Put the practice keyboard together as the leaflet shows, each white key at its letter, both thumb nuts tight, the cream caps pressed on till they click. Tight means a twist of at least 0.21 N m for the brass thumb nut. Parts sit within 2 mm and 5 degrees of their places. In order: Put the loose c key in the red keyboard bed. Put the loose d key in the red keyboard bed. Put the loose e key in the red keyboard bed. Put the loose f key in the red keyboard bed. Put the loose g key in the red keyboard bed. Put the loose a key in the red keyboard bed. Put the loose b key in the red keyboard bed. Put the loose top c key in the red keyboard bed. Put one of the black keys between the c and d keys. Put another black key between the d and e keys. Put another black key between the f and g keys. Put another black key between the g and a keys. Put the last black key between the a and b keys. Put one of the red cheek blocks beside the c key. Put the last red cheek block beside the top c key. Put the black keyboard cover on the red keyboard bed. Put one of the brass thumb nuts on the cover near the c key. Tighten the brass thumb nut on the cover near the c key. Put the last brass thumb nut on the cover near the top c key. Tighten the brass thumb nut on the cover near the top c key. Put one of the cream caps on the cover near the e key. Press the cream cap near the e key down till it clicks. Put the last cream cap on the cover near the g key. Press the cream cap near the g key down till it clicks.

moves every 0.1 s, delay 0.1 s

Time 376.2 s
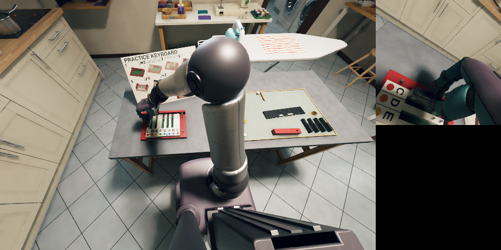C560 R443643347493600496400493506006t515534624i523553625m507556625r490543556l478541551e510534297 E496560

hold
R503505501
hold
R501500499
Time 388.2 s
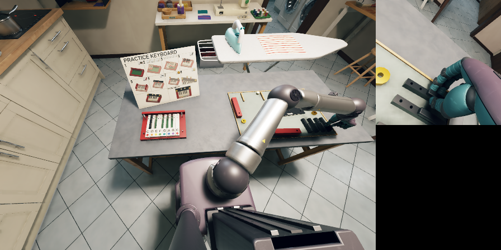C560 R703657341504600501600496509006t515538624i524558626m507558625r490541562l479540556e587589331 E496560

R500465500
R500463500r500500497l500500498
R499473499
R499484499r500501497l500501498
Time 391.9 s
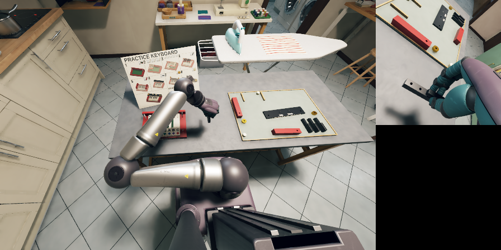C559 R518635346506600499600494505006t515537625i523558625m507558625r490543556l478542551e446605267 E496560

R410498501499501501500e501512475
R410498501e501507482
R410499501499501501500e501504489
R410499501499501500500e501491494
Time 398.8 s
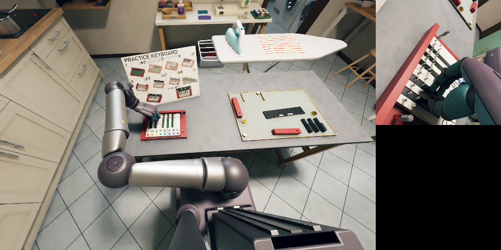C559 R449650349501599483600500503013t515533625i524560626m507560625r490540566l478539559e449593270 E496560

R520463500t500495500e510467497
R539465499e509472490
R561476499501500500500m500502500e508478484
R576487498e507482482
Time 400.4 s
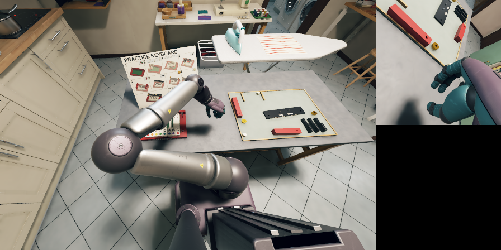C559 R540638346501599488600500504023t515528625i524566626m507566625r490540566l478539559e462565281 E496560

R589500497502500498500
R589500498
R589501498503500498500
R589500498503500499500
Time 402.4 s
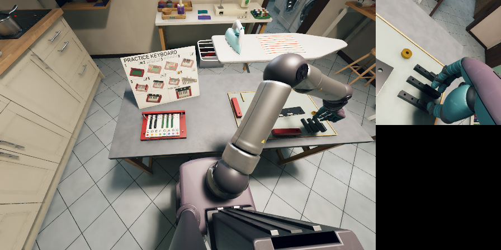C560 R682643342503600497600498504023t515528625i524566626m507566625r490540566l478539559e573563326 E496560

R536502498
R518500499
hold
hold
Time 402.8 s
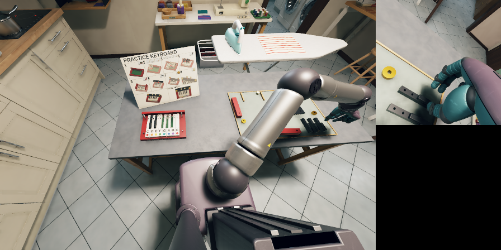C560 R694644342503600499600497504023t515528625i524566626m507566625r490540566l478539559e581568324 E496560

hold
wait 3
R498499499
hold
hold
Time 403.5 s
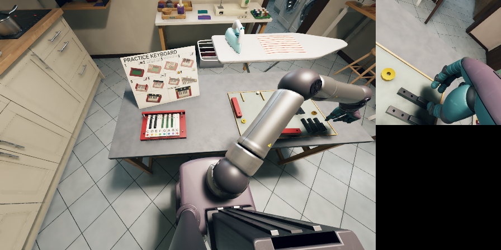C560 R694644342503600499600497504023t515528625i524566626m507566625r490540566l478539559e581568324 E496560

hold
hold
R500509495501500499500
R500518493
R500525492
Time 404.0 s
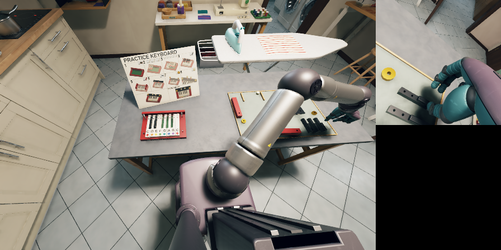C560 R694646341504600499600496504023t515528625i524566626m507566625r490540566l478539559e582568324 E496560

R499525495
R499524497
R499522499t500507500i500494500m500495500
R499517499
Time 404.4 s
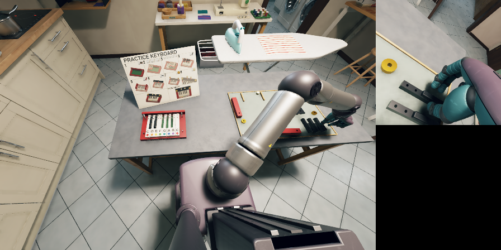C560 R694655340504600500600496504021t515529625i524565626m507565625r490540566l478539559e583571325 E496560

R499509499t500507500i500494500m500495500
Rt500506500i500494500m500495500
R499500499t500506500i500494500m500495500
Rt500501500i500497500m500495500
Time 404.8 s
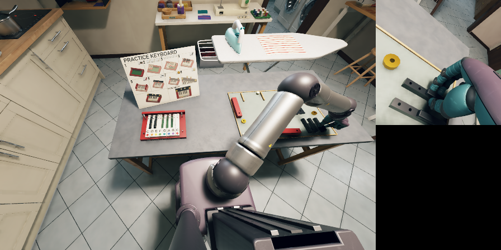C560 R694657340504600500600496504008t515536625i524559626m507559626r490540566l478539559e584572325 E496560

Rt500506498i499497499m500498499
Rt501511496i499495498m499497498r500500498l501501498
Rt502517494i499493497m499495497r500500497
Rl501500497
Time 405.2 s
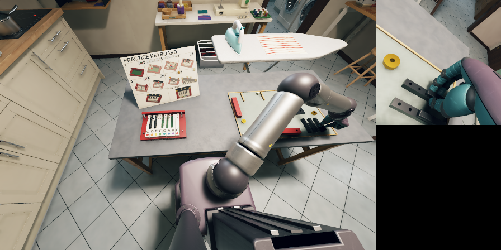C560 R694657340504600500600496504006t515537625i524557626m506558625r490540564l479540558e584572325 E496560

R499497499t501514495r500500497l500500498
R500487499m500494497r500500497l500500498
R500475499r500500497l500500498
R500465500
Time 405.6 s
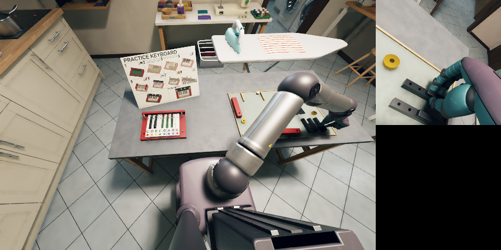C560 R694654340504600500600496504006t515537625i524557626m507558625r490540561l479540555e583570324 E496560

R499463500501499500500t502514495r500500497l501501498
R499473500
Rr500501497l500501498
R499495499500500500500
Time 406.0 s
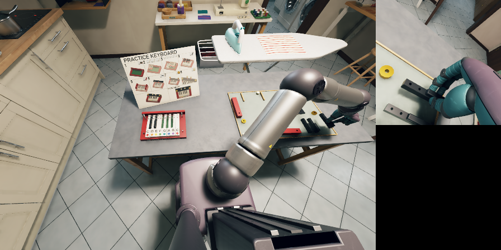C560 R694645340504600500600496505006t515537625i524557626m507558625r490540558l479541553e582566323 E496560

hold
R499498499r499501499l500501499
hold
hold
R485497499i498493497r500502499
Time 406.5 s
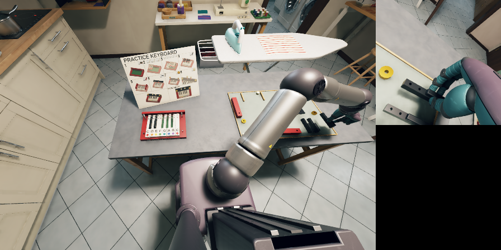C560 R694645340504600500600496505006t515537625i524557626m507558625r490541557l478542551e582566323 E496560

R469495500
R445492500
R429490500
R418489500499501500500e430464505
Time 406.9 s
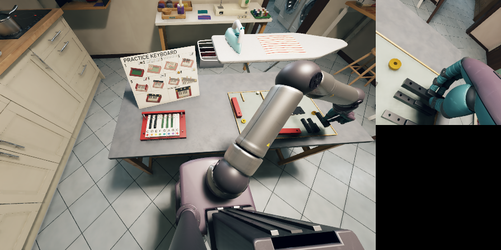C560 R684643340505600501600495505006t515537624i524558625m507558625r490543556l478542551e575561323 E496560

R413489500e425468503
R412489500e422473500
R412489500
R412490500
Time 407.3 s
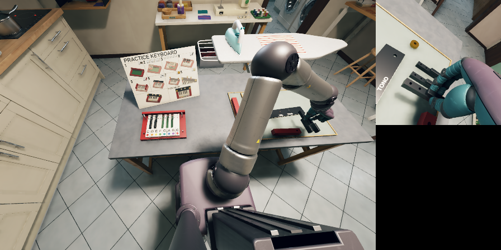C560 R656640341505600500600495504006t515537624i524558625m507558625r490543556l478542551e552550325 E496560

R412491500499501501500
R412493500
R412493500
R412494500
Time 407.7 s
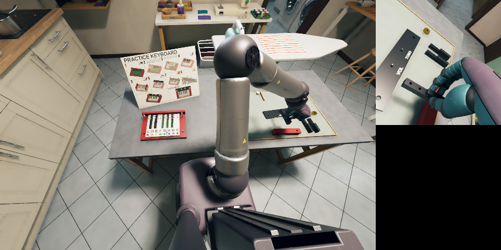C560 R624637342505600500600495503006t515537624i524558625m507558625r490543556l478542551e519544319 E496560

R412495499
R413496500
R413497500499501500500
R413497501e420531455
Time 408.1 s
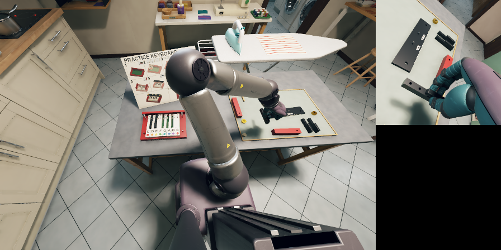C560 R595636343505600499600495503006t515537624i524558625m507558625r490543556l478542551e491548308 E496560

R413498501e425535449
R413498501e434537443
R413498500499500501500
R413498500
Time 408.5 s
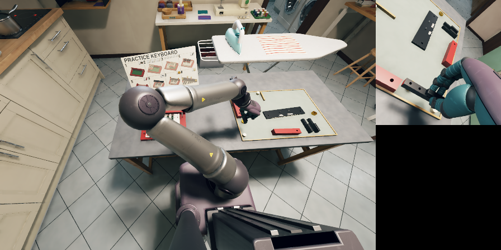C560 R566635344505600499600495502006t515537624i524558625m507558625r490543556l478542551e468560291 E496560

R413498501
R412498502499501501500
R412498502
R412498501
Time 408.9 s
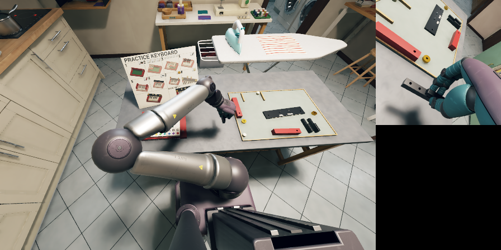C559 R538635345505600498600495502006t515537624i524558625m507558625r490543556l478542551e457571272 E496560

R412499501499500500500
R412499501
R412499501
R412499501499501501500
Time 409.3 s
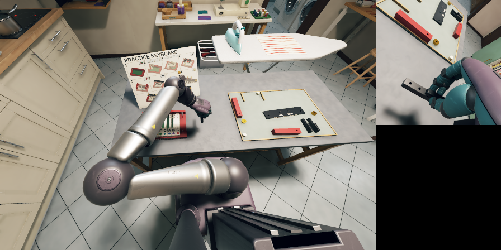C559 R513635346505600498600495502006t515537624i524558625m507558625r490543556l478542551e454577261 E496560

R411499501e495517491
R411499502e494517498
R413500502e494515504
R421504501499500500500e493516508
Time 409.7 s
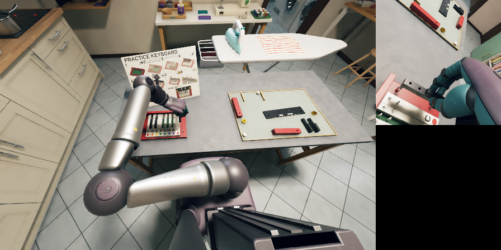C559 R484634347505600498600495501006t515537624i524558625m507558625r490543556l478542551e452582256 E496560

R433511500
R455520500
R475526499499500501500
R491522500
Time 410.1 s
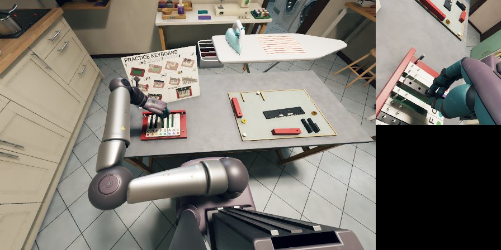C559 R463639347505600497600495501006t515537624i524558625m507558625r490543556l478542551e450589259 E496560

hold
R500504500
hold
hold
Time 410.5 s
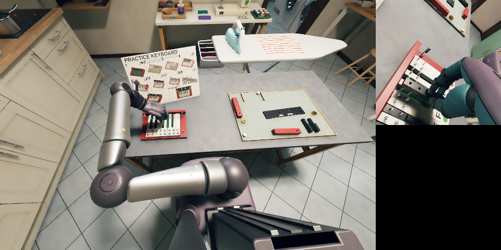C559 R462643347505600496600495501006t515537624i524558625m507558625r490543556l478542551e450590259 E496560

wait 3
R502499500
hold
hold
R501504500
R502508500501500500500
R502510500
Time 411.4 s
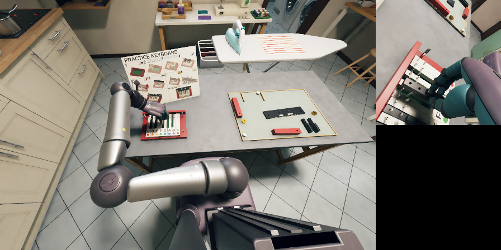C559 R462643347505600496600495501006t515537624i524558625m507558625r490543556l478542551e450590260 E496560

R502509499t503513496m499493497
R501507499
R501505499500499500500
R501504499
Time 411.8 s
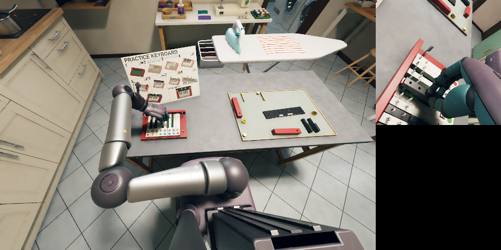C559 R462646347505600497600495501006t516537625i524558625m506558625r490543556l478542551e449592259 E496560

R501503499
hold
hold
R501501500
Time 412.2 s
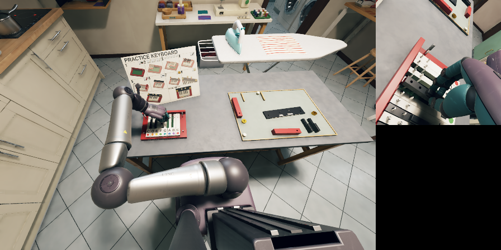C559 R462647347505600497600495501006t516537625i524557625m506558625r490543556l478542551e449592259 E496560

hold
hold
hold
R501501500499502499500
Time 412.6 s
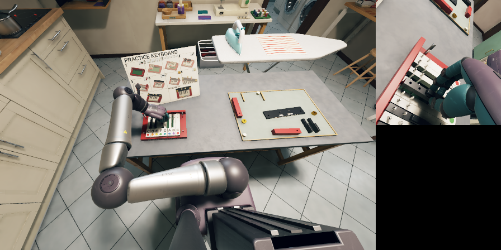C559 R462648347505600497600495502006t515537625i524557625m506558625r490543556l478542551e449592259 E496560

R500503500498503499500
R500505500
R500505500498502500500t502514495i499494498
R501506500
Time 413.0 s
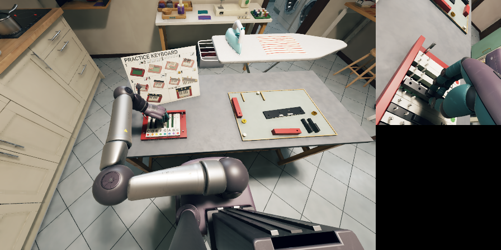C559 R462649347506600495600494499006t515537625i524557625m506558625r490543556l478542551e449593261 E496560

R501506500
R501507499
R501507499501500500500
R501505499e499507497
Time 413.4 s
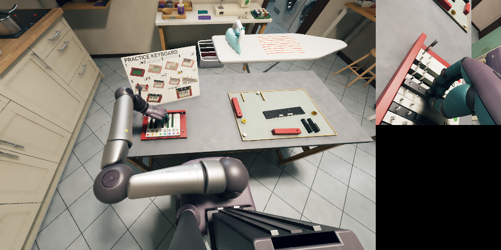C559 R462651347506600494600494499006t515537625i524557625m506558625r490543556l478542551e449594261 E496560

hold
hold
hold
R500499499t501510497i499495499m500495498
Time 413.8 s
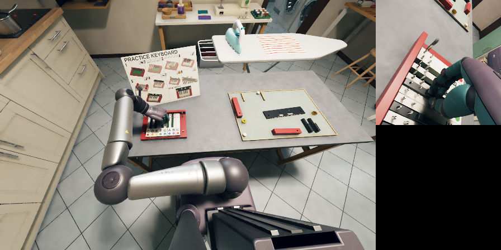C559 R462652347506600495600494499006t515537625i524557625m506558625r490543556l478542551e448595261 E496560

R499499500500499500500t500504499i500498499m500498499
Rt500499500i500501500m500501500
R500499500t500497500i500503500m500503500
R500495499
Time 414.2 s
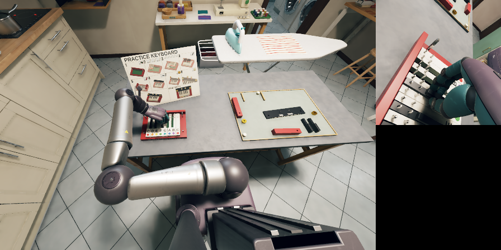C559 R462652347506600495600494499009t515536625i524559626m506559626r490543556l478542551e448595261 E496560

R501490499
R501486499
R501485500499500500500t500499500m500499500
R498490502496499502500i500499500r500499502l500500503
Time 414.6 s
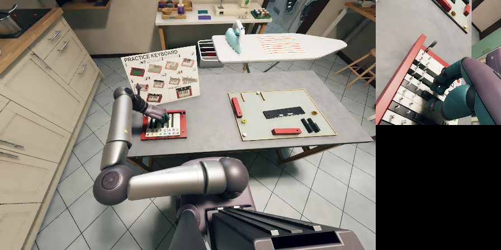C559 R462648347506600495600494500012t515534625i524561626m506561625r490543556l478542551e449593261 E496560

R496495505493498503500r500498506l500499504
R494500507491497504500r500499504l501497504
R494501507490497504500r500497504l501498504
R495502505r500498504l500500503
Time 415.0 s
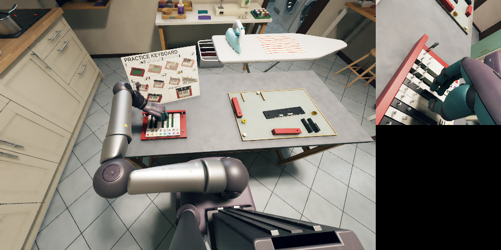C559 R460647349503599488600497502012t515533625i524560626m506560625r490541561l479540555e449591264 E496560

R498503502496499502500l500500503
R500505500
R501506499r500501501
Rr500501501
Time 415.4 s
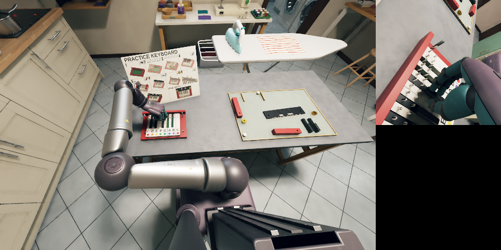C559 R459649349501598483600500504012t515533625i524560626m506560625r490539565l478539559e449590268 E496560

Rr500501501
hold
R501500499r500500501l500500501
Ri500501500
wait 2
R501485500e501496499
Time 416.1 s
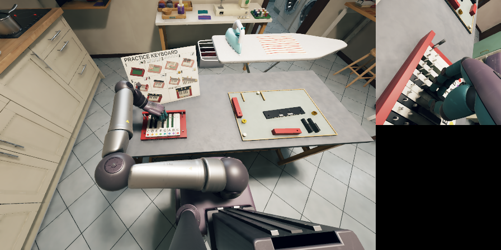C559 R459650349501598483600500503012t515533625i524560625m506560625r490540566l478539560e449590268 E496560

R505472500t500495500i499507500m500506500e503490498
R521463499e506481494
R542465498501500500500i500504500e507479491
R564476498e507481488
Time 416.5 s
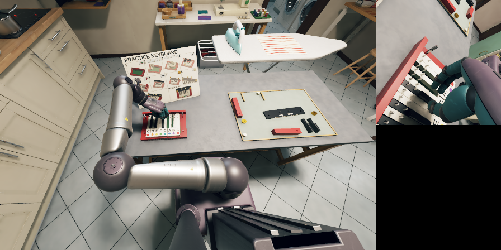C560 R464640349501599483600500504022t515529625i523566625m506566625r490540566l478539560e451585267 E496560

R579487498502500500500e506484490
R587496497e505487494
R591499496502500499500e505487499
R592500496502500499500e505488506
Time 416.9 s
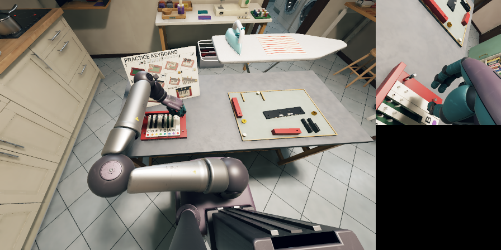C559 R487637349500599484600500504023t515528625i524566626m506566625r490540566l478539560e452581265 E496560

R592501496502500499500e505487513
R592501497502500499500e506486520
R592501497503500499500e508485528
R592500497
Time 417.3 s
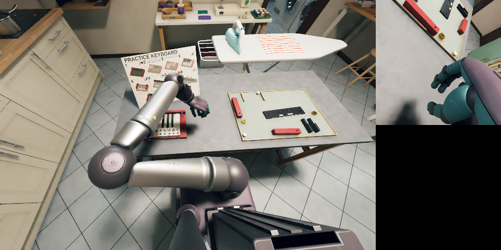C559 R517638348500599486600500504023t515528625i524566626m506566625r490540566l478539560e454576269 E496560

R592500497
R592500497502500499500
R592501497503500498500
R592501497
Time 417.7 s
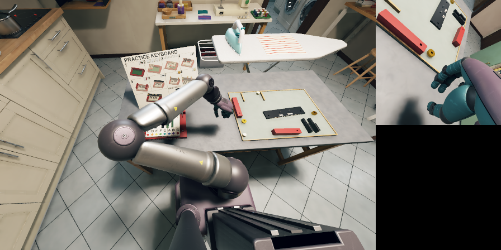C560 R546638346500599488600500504023t515528625i524566626m506566625r490540566l478539560e460569282 E496560

R592501497503499498500
R592500497
R592500497503500499500
R592501497503500499500
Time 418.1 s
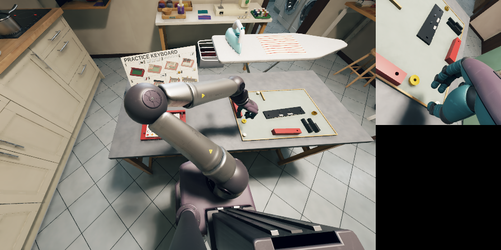C560 R576638345501600490600499504023t515528625i524566626m506566625r490540566l478539560e473559301 E496560

R592501497503500499500
R593502497503500499500
R593502497503500498500
R593502497503500498500
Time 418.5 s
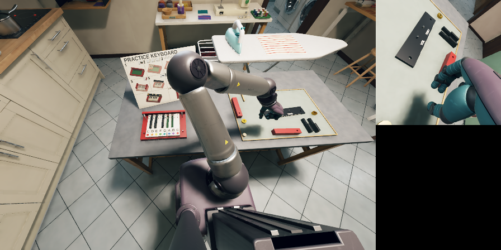C560 R609639344502600493600499504023t515528625i524566626m506566625r490540566l478539560e505549320 E496560

R592503497503500499500e585497526
R593503497503500499500
R593504497503500499500
R593504497503500499500
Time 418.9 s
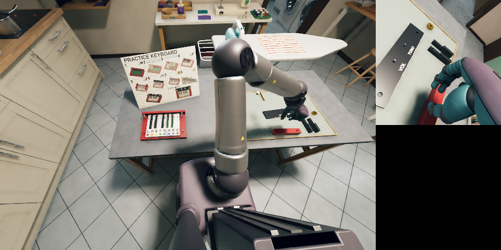C560 R635640343502600495600498504023t515528625i524566626m506566625r490540566l478539560e525549326 E496560

R592504497503500499500
R592505497503500499500
R589505497503500499500
R578505498
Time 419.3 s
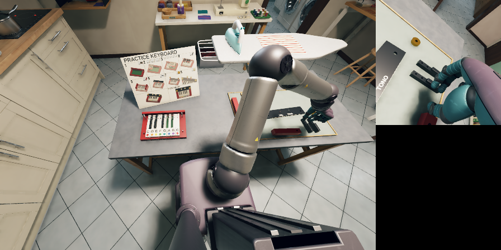C560 R668642341502600497600498504023t515528625i524566626m506566625r490540566l478539560e559556328 E496560

R562503498503500499500
R538502499
R519500499
hold
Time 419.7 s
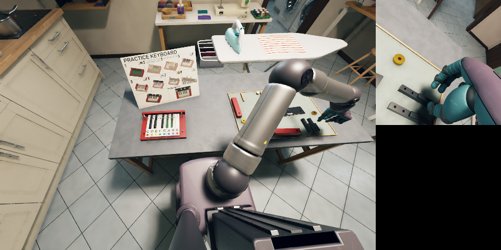C560 R683644341503600499600497504023t515528625i524566626m506566625r490540566l478539560e571562327 E496560

hold
hold
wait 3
R498498499
hold
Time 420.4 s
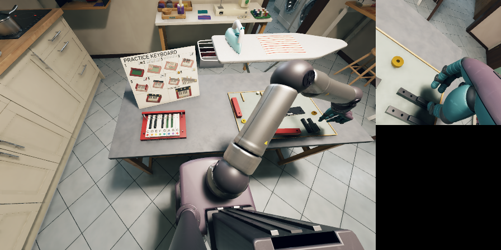C560 R684644341503600499600497504023t515528625i524566626m506566625r490540566l478539560e573562326 E496560

hold
hold
hold
R499509496500500499500
R500519494501500498500
